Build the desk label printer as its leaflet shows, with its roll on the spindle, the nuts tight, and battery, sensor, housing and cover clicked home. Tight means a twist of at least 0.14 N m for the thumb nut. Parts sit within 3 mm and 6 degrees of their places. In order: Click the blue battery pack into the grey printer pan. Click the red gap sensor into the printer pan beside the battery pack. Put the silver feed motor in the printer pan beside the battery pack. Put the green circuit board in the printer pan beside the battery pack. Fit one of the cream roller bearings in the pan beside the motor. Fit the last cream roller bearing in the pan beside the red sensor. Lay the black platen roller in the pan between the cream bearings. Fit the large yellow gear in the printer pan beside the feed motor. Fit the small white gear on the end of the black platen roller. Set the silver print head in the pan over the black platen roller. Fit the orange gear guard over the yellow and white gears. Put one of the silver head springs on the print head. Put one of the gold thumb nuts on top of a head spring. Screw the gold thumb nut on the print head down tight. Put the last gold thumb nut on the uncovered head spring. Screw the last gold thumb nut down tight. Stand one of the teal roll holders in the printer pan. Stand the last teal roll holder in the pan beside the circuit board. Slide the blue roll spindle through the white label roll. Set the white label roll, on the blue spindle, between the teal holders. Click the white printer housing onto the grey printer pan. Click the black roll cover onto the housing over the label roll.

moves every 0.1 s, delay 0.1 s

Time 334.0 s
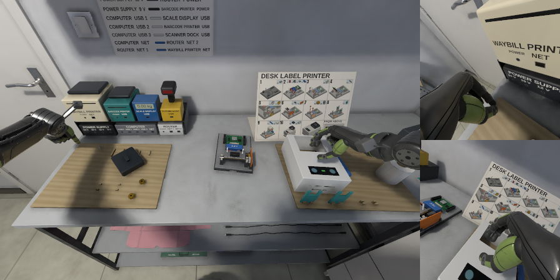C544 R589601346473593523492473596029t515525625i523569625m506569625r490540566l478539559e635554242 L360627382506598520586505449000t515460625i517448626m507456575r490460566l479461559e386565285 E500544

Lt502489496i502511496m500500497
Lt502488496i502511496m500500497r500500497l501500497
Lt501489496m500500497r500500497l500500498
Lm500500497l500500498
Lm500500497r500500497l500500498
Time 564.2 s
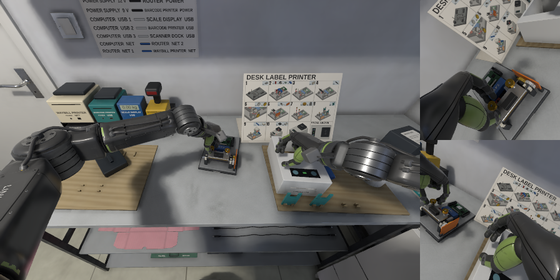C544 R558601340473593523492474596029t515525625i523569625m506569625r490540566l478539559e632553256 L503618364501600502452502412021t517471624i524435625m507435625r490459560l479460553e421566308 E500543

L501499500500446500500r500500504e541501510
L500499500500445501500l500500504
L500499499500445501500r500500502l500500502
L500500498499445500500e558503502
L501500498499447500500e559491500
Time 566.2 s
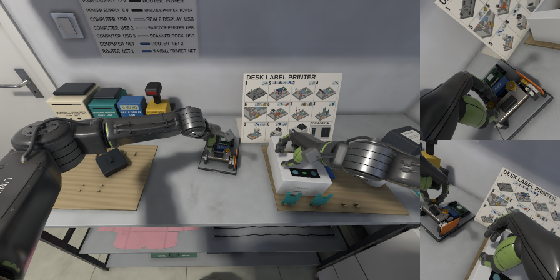C544 R558601340473593523492474596029t515525625i523569625m506569625r490540566l478539559e632553256 L504619363500600502451501413009t518465624i524443625m506438625r491460561l479460555e423561310 E500543

L497499502500535499500r500500497l500500498
L497499502500534499500
L497499503500534499500r499499498l500499498
L498499503501535500500
L498499504501537500500
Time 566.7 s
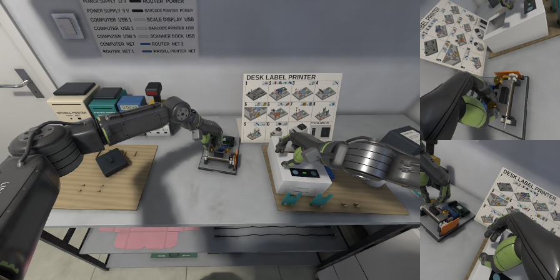C544 R558601340473593523492474596029t515525625i523569625m506569625r490540566l478539559e632553256 L503619364501600500410501456010t518466624i524443625m506439625r490460558l479460553e421564309 E500543

L498499504500539499500t496489496r500499499l500499499
L499499503500531498500
L500499502500515499500
Lt494489496r500499499
hold
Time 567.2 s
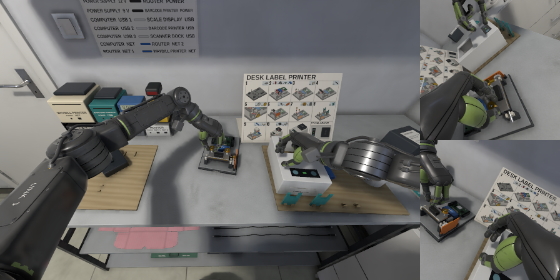C544 R558601340473593523492474596029t515525625i523569625m506569625r490540566l478539559e632553256 L503619364502600499401502511010t519466624i524443625m506440625r490458557l478458551e433568312 E500543

hold
L499499499500500500500
hold
Lt494489496i499503499r500499500
hold
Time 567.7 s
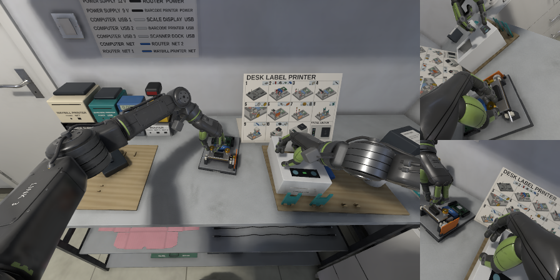C544 R558601340473593523492474596029t515525625i523569625m506569625r490540566l478539559e632553256 L503619364502600499401502511010t517466624i524444624m506439625r490458556l478458551e433568311 E500543

L499499499
hold
hold
hold
L500499502500501500500t498492498i500501500m500505498
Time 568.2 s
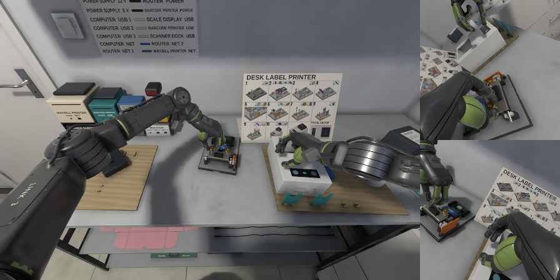C544 R558601340473593523492474596029t515525625i523569625m506569625r490540566l478539559e632553256 L503619363502600499401502511010t515466624i524444624m506438625r490457556l478458551e432568311 E500543

L500498504500499499500t499498499m500501499
L500498504501483500500t500501500i500499500m500499500
L500499503501466500500t499503499i500497499m500496500
L499499502500460499500t499503500i500496500m500495501
L499499501500461499500t499502500m500497500e477485495
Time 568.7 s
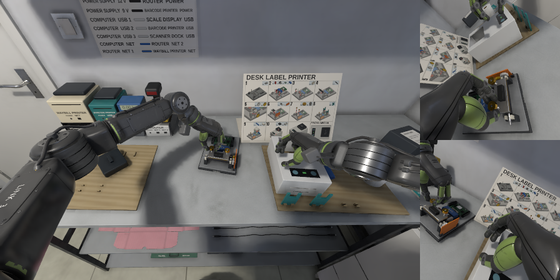C544 R558601340473593523492474596029t515525625i523569625m506569625r490540566l478539559e632553256 L503619364501600500402501479016t516470624i524440625m506436625r490457556l478458551e426568310 E500543

L499499498500463500500e485485497
L500499497500464500500i499500500e494500498
L500499498500463499500
L499498499500461499500i500498500r500501501l500501501
L500498500500457500500i500497500r500500503l500500503
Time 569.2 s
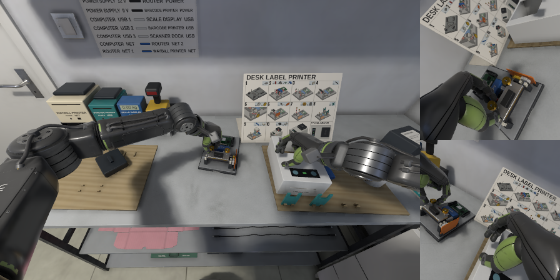C544 R558601339473593523492474596029t515525625i523569625m506569625r490540566l478539559e632553256 L503619364501600501433502425020t516471624i524438625m506434625r490457556l478458551e420565308 E500543

L500499500500450500500
L501499499500446500500r500500503l500500503
L500499499500445501500t499501500i500499500r500500503l501503503
L500499499500445501500i500499500r500503504l501502503e555504506
L500499499500445501500r500502504l501501503
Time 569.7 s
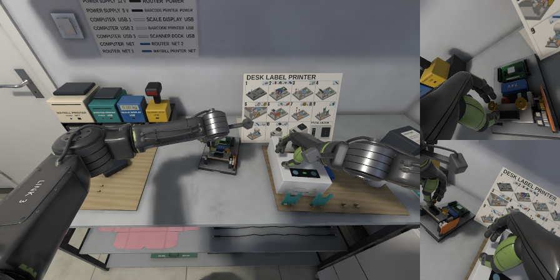C544 R558601340473593523492474596029t515525625i523569625m506569625r490540566l478539559e632553256 L503618365500600502530502405021t513471624i524435625m506434625r490458561l478460556e436567312 E500543

L501500498499447501500t504501501r500502503l500500502e560495499
L501500498499451501500r500500502l500500502
L500500499500458501500t502496500i500504500m500504500r500500502l500500502e553492492
L499500498499474500500t500495500
L498499499500492500500t500496500i500504500m500505500
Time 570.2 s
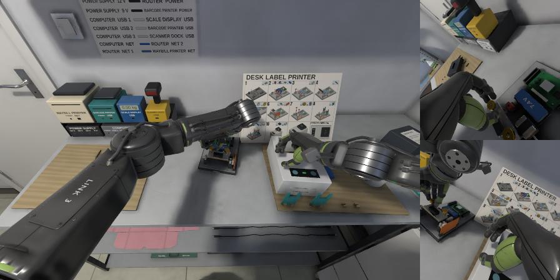C544 R557601340473593523492474596029t515525625i523569625m506569625r490540566l478539559e631553256 L503618365497600502593503463019t515470624i524437625m506435625r490460565l479461559e464565311 E500543

L498499499500516500500t500497500i500504500m500499500
L498499498500535500500i500504500
L498499498500545500500t500501500i500504500
L498499498500550500500t499500500i500501500m500501500e449493505
L498499497500553500500t497495498i499501499m500504499l500500499
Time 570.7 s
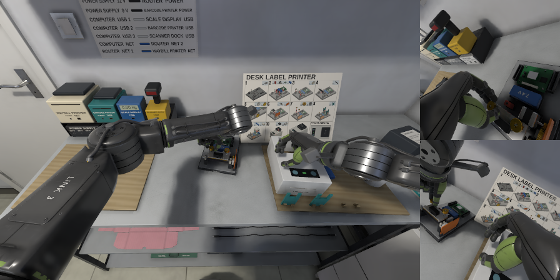C544 R557601339473593523492474596029t515525625i523569625m506569625r490540566l478539559e632553256 L503618365498600502563503422014t519467624i524442625m506435625r490460566l479461560e453564312 E500543

L497500497499555500500t497490497i499503498m500506498r500500497l500500497
L497500499500556500500t499487496i499506498m500506498l501500497e449495493
L497500500500555499500t499489497r500500497
L496500500500550499500t497490497m500505498r500500497l501499498e467493492
L497499501500543499500l501500498e480492495
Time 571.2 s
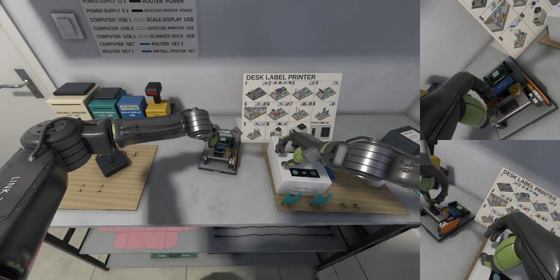C544 R558601340473593523492474596029t515525625i523569625m506569625r490540566l478539559e632553256 L504619364500600502475502403009t519465624i524443625m506438625r490460563l479461557e426561311 E500543

L497499501500537500500t496491497r500500497l500500498
L497499502501535500500r500500497l500500498
L497499502501534499500
L496499503500533499500t495490497i499503499r500499497l500499498
L497498504500534499500
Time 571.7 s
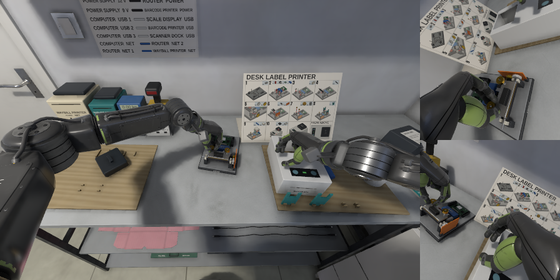C544 R558601340473593523492474596029t515525625i523569625m506569625r490540566l478539559e632553256 L503618364501600501414501449009t520465624i524443625m506438625r491460559l479460554e420561309 E500543

L498498504501537499500e523520504
L498499503501540499500t493491497i499505498r499499499l500499498
L499499502500533499500
L500499501500516499500
Lt490491497r500498499
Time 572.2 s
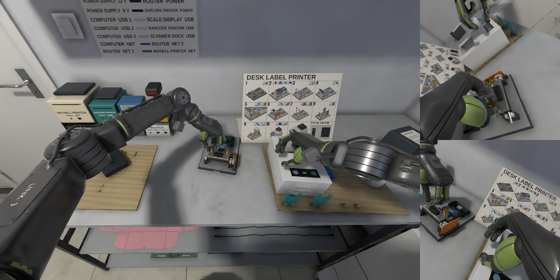C544 R558601340473593523492474596029t515525625i523569625m506569625r490540566l478539559e632553256 L503619364502600499400502509008t522464624i523443624m506439624r490458557l478458551e432568311 E500543

L499498502
hold
hold
L500498504501502500500t495496499i500501500m500502500
L499498505501500500500t500499500i500499500m500501500
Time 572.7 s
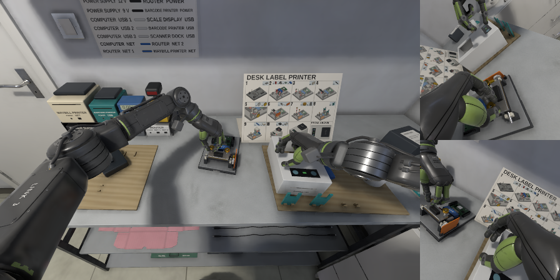C544 R558601340473593523492474596029t515525625i523569625m506569625r490540566l478539559e632553256 L503619364502600499401502511008t521464624i523444624m506439624r490457556l478458551e433569312 E500543

L499498505500484500500t500502500i500498500m500498500
L499498503500467500500t499504500i500496500m500495500
L498498501501461500500
L498498500501462499500t497502500m500499500e475486495
L500498498500464499500e485489497
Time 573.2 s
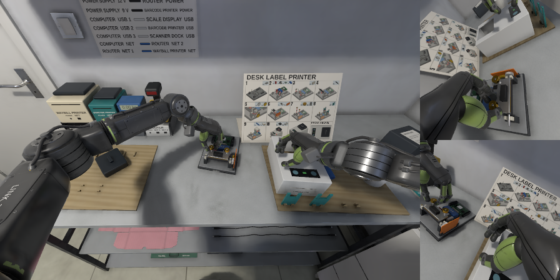C544 R558601340473593523492474596029t515525625i523569625m506569625r490540566l478539559e632553256 L503618365501600501406501466017t522469624i524438625m506434625r490457556l478458551e424567309 E500543

L500499497500464499500e493500498
L500500498500463499500
L500499499500461500500
L500498499500457500500t498501500i500498500r500501502l500501501
L500498500500452500500
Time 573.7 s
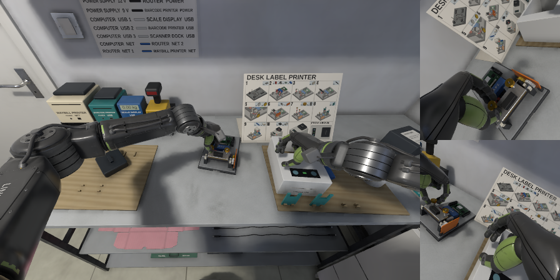C544 R558601340473593523492474596029t515525625i523569625m506569625r490540566l478539559e632553256 L503619365501600502451502413017t521469624i523438625m506436625r490457556l478458551e421565309 E500543

L500499500500449500500t499501500
L500499499500448500500t498502500i500499500m500499500r500501504l501502503
L500499499500447500500t498502500i500499500r500501505l501501505
L501499499500447501500e557503503
L501500499499447501500r500501503e560496500
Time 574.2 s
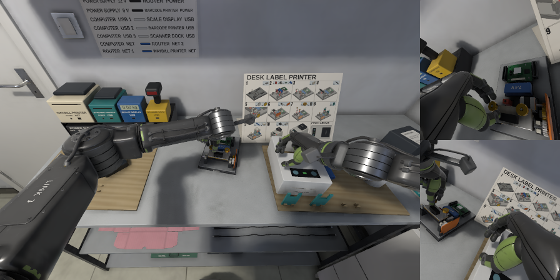C544 R558601340473593523492474596029t515525625i523569625m506569625r490540566l478539559e632553256 L503618366500600503544502410021t517471624i523436625m506435625r490459561l479461555e440568312 E500543

L500500498499448501500t499500500i500499500l500500502e560490496
L499499498499460501500t498495500i500503501m500504501r500501503l500500503
L499499498500480500500r500500503
L498500498500504500500i500504500m500504500l500500502
L498499498500528500500t500496500i500506499m500499499e469495506
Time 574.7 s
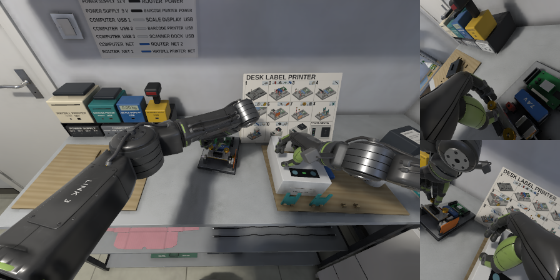C544 R557602339473593523492474596029t515525625i523569625m506569625r490540566l478539559e631553256 L503618366498600502589503455016t515468624i524438626m506437626r490460566l479461559e463566311 E500543

L498499499500543500500t500501500i500506500
L498499498500547500500i500503500
L498499498500548500500t499495498i499500499m500504499r500500499
L498500498500549500500t499489497i499502498m500506499r500500497l501500498e452495497
L498500499500550500500t500485496i499504498m500507498
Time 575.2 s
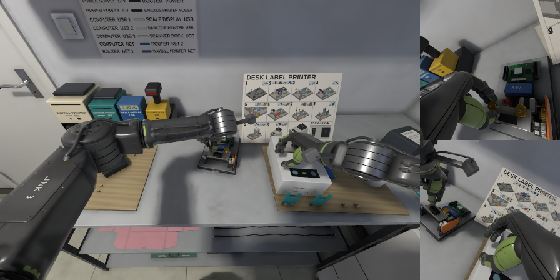C544 R557601339473593523492474596029t515525625i523569625m506569625r490540566l478539559e632553256 L503618365499600503538503407015t516468624i524441626m506436625r490460566l478461560e441564313 E500543

L498499499499549500500t499487496i499506498r500500497l501500497
L497499500500547499500t497489496r500500497e466497492
L498499501500544499500t495490497m500506498l500500497e476492494
L497499501500540499500r500500497
L497498501501537499500
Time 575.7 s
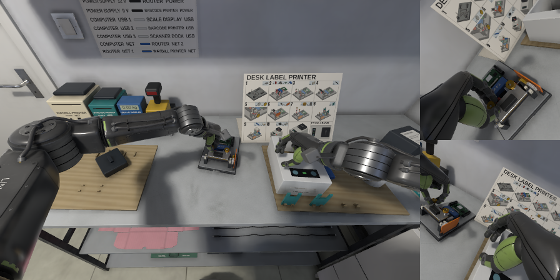C544 R558601340473593523492474596029t515525625i523569625m506569625r490540566l478539559e632553256 L503619364501600501445501417009t520464624i523442625m506438625r490460561l479461555e422560310 E500543

L496498502501535499500t492492497i500502499r500500497l500499498
L496499503500534499500
L496498504500534500500
L497498504501535500500t496491497i500502500r499499498l500499498
L498498503501531499500e523519503
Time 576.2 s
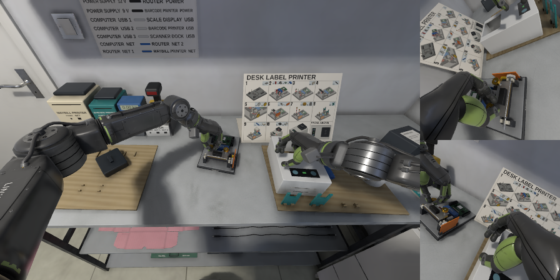C544 R558601340473593523492474596029t515525625i523569625m506569625r490540566l478539559e632553256 L503618365501600500405501468005t520462623i523445623m506439625r491460558l479460553e422564309 E500543

L499498502500517498500
Li500501500m500505499r500498499l500499499
L499498501t495493498
Li499501500
L499499499500500500500t495492498i499502500m499505498
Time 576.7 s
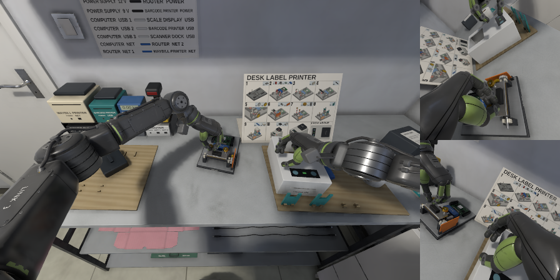C544 R558602340473593523492474596029t515525625i523569625m506569625r490540566l478539559e632553256 L503619365503600500401503490001t522460623i523446624m506441625r490457556l478458551e428570310 E500543

hold
Li500503499m500505498
Lt496493497m500505498
L499499499
Lm500505498
hold
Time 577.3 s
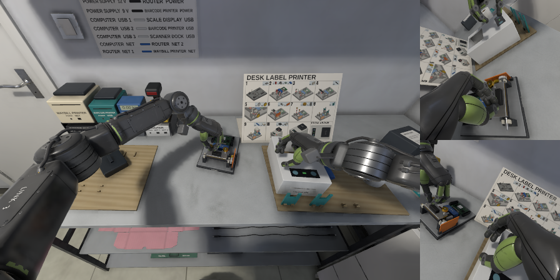C544 R558602340473593523492474596029t515525625i523569625m506569625r490540566l478539559e632553256 L503619364502600500401502490000t520458623i523446624m506443624r490457556l478458551e427570310 E500543

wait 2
Lt496500500i500499500m500500499r500500502l501501501
Lt496511502i501491501m500492501r500502506l501501503
Lt496520502i501485501m500486501r500502505l501503506
Lt496522503i500486501m500487502r500502507l501502507
Lt495522502i500491500l500501505
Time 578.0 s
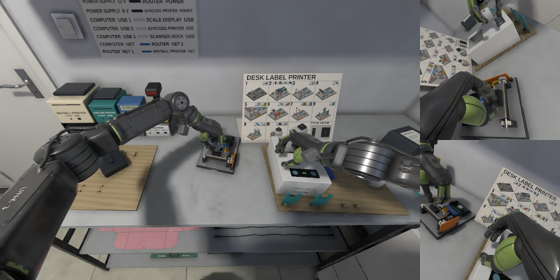C544 R558602340473593523492474596029t515525625i523569625m506569625r490540566l478539559e632553256 L503619364503600500401503490008t519461622i524438625m507437625r490459561l479460554e427570310 E500543

Lt497510500m500497500r500500504
Lt499502500i500498500r500500502l500500501
Lt500498500
L499496500501500500500
L499493503502499500500
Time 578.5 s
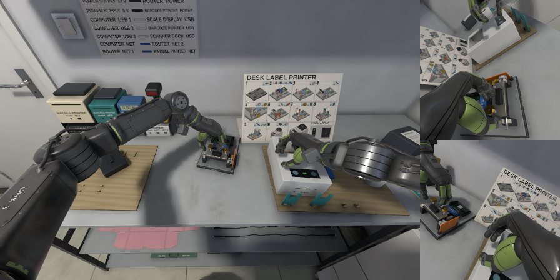C544 R558602339473593523492474596029t515525625i523569625m506569625r490540566l478539559e632553256 L503619364503600500401502490036t514480624i524429625m507429625r490460566l479461559e427570309 E500543

L499491502503496501500
L499491499505493501500t500504500i500495500m500495500
L499493499508490502500t500512500i500487500m500487500
L499495499510488503500
L500497498511486504500
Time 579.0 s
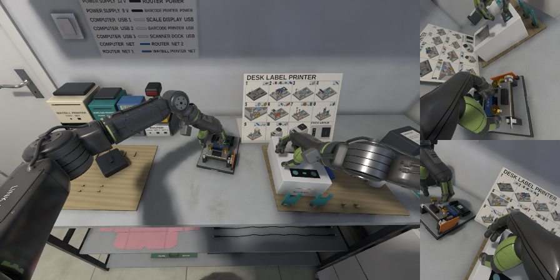C544 R558602339473593523492474596029t515525625i523569625m506569625r490540566l478539559e632553256 L503615365500600508402502480044t515482624i524423626m507423625r490460566l479461559e423567309 E500543

L500498498512486504500
L501498498512486504500
L501499498511485505500
L501498498511485506500
L501498498511486506500
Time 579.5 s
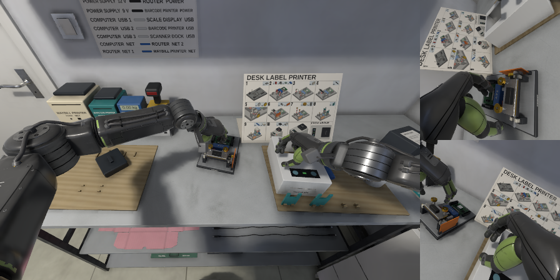C544 R558602340473593523492474596029t515525625i523569625m506569625r490540566l478539559e632553256 L503615366487595528411501455060t515490624i524416625m507416625r490460566l479461559e420562309 E500543

L501499499510486507500
L501499499510485508500
L501499499510485508500
L501499499509486509500
L501499499508486510500
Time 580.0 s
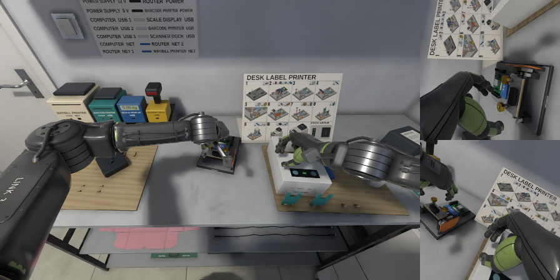C544 R558602340473593523492474596029t515525625i523569625m506569625r490540566l478539559e632553256 L503614366465585539426501433060t515490624i524416625m507416625r490460566l479461559e428563311 E500543

L502499500508485510500e534497505
L502500500507486510500
L501499500507486510500
L501500499506487510500
L501500499504489509500
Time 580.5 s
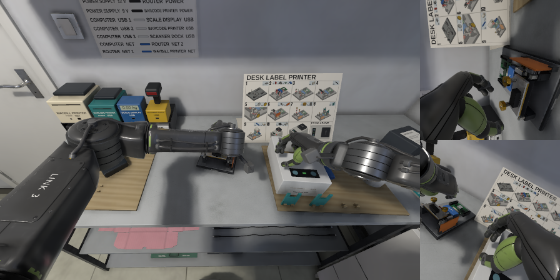C544 R558602340473593523492474596029t515525625i523569625m506569625r490540566l478539559e632553256 L503614367440571537447500415060t515490624i524416625m507416625r490460566l479461559e445562313 E500543

L500499499503492506500
L499499499502495504500
Le507505499
hold
L499499499500500500500
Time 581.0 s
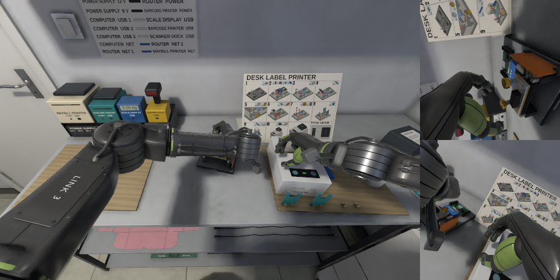C544 R557602340473593523492474596029t515525625i523569625m506569625r490540566l478539559e632553256 L503613367428562532459500409060t515490624i524416625m507416625r490460566l479461559e455564312 E500543

hold
hold
Lt500502500i499497500m499504499
Lt500508501i497490501m498518491
Lt500516500i494484500m499537471
Lt501518498i494484498m500533459
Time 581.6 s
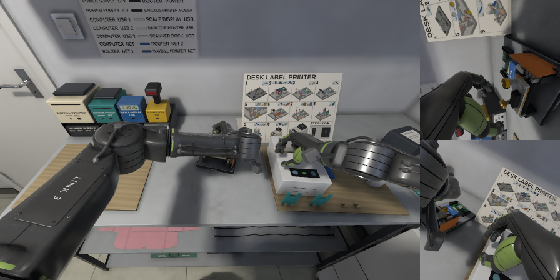C544 R557601340473593523492474596029t515525625i523569625m506569625r490540566l478539559e632553256 L503613367428562532459499409060t515491624i523414625m506418625r490460566l479461559e455564312 E500543

Lt501514498i495489497m502520461
hold
hold
Lm500501497
Li499500500
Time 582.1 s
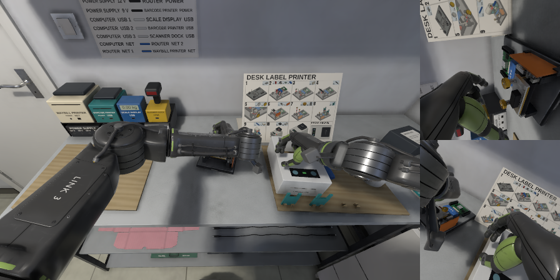C544 R557601340473593523492474596029t515525625i523569625m506569625r490540566l478539559e632553256 L503613367428562532459499409072t515512623i516394623m506456576r490460566l479461559e455564312 E500543

Lm500500499
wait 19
Lt499493501i500512502
L499500499t499488501i500519502
Lt500487501e501507499
Lt500487500i500512500
L498499500t500487500i500512500
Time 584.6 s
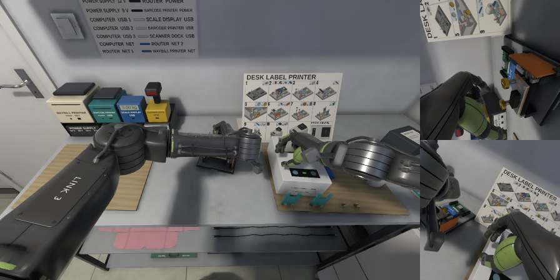C544 R557601340473593523492474596029t515525625i523569625m506569625r490540566l478539559e632553256 L503614367428562532459499409056t515503624i515409625m506456574r490460566l479461559e455565312 E500543

Lt500487500i500512500
Lt500488500i500512500
Lt500489500i500510500
Lt500491500i500505500
Lt500491500i500504500
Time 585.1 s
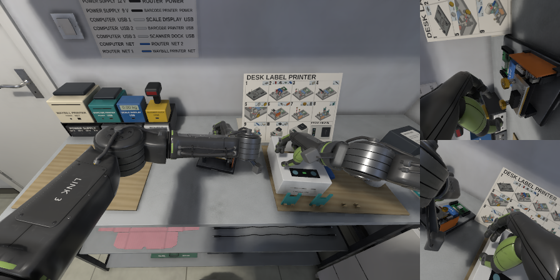C544 R557601340473593523492474596029t515525625i523569625m506569625r490540566l478539559e632553256 L503614367428562532459499409026t515483624i515428625m506456574r490460566l479461559e455566312 E500543

Lt501499500i501506499m500500499r500500499
Lt500497500i500502500m499500500r499500500
Lt500497499i500504499m500500499r499500500
Lt500492498i500507498m500500498r500500498l500500498
Lt500498500i500501500m500500501r501500500l501500500
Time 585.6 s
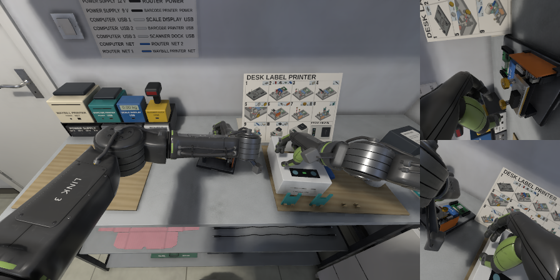C544 R557601340473593523492474596029t515525625i523569625m506569625r490540566l478539559e632553256 L503614367428562532459499409016t515476624i516434625m506457574r490460566l479461559e455566312 E500543

Lt500501501i500496501m500500501l500500501
L499500499e502507499
Le501511498
L498501499i499499500
L498502500e500509498
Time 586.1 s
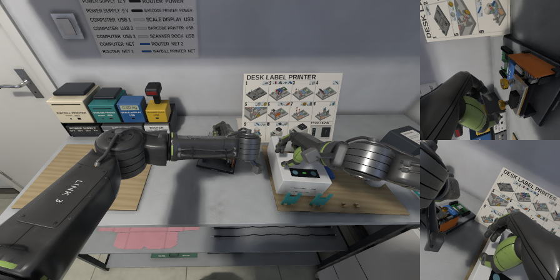C544 R557601340473593523492474596029t515525625i523569625m506569625r490540566l478539559e632553256 L503614367428562532459499409015t515474624i516433625m506457574r491460566l479461560e454568312 E500543

L499504499e502510498
L499506499e501512497
L499508499e502512497
L499507499e502510497
L499505499e501510497
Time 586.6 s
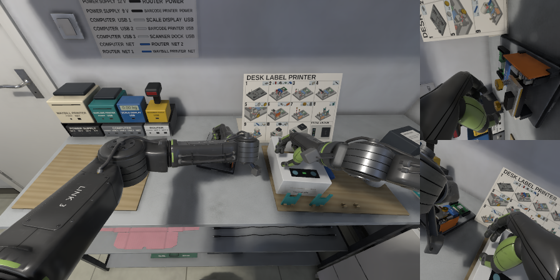C544 R557602340473593523492474596029t515525625i523569625m506569625r490540566l478539559e632553256 L503617367428562532459499409015t515475625i515433625m506457574r491460566l479461560e454574311 E500543

L499502499e502504499
Le502501500
hold
hold
hold
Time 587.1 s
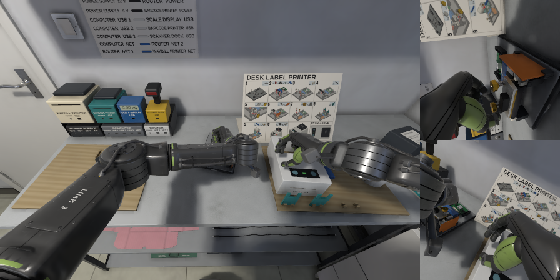C544 R557602340473593523492474596029t515525625i523569625m506569625r490540566l478539559e632553256 L503619367428562532459500409015t515475625i515433625m506457574r491460566l479461560e454576310 E500543

hold
L498499499
L497499498
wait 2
L500498499
L501498499
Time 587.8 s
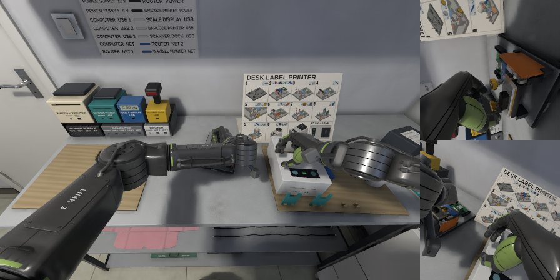C544 R558602340473593523492474596029t515525625i523569625m506569625r490540566l478539559e632553256 L502619367428562532459500409015t515475625i515433625m506457574r491460566l479461560e454576310 E500543

L501497499
hold
hold
L499499499t500494500i500505500
hold
Lt500494500i500505500
